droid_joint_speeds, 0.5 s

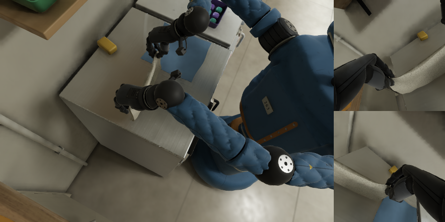R joints 125 61 -97 120 71 -103 96, 518 -343 1015, 0 0 -100, 73 -69 -1, 0, tips 18 43 121, 25 59 125, 6 59 125, -13 52 121. L joints 110 -15 -83 40 -100 60 -161, 663 -177 1015, 7 -6 -100, -77 63 -9, 0, tips 15 -37 124, 24 -53 126, 6 -54 126, -13 -48 121. Torso joints 250. Camera 694 107 1618, -21 -34 -92, -94 32 9

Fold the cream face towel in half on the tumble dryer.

[0.00, 0.00, 0.00, 0.00, 0.00, 0.00, 0.00, 1.00, 0.000, 0.000, 0.000, 0.000, 0.000, 0.000, 0.000, 0.000, 0.000, 0.000, 0.000, 0.000, 0.00, 0.00, 0.00, 0.00, 0.00, 0.00, 0.00, 1.00, 0.000, 0.000, 0.000, 0.000, 0.000, 0.000, 0.000, 0.000, 0.000, 0.000, 0.000, 0.000, 0.000]
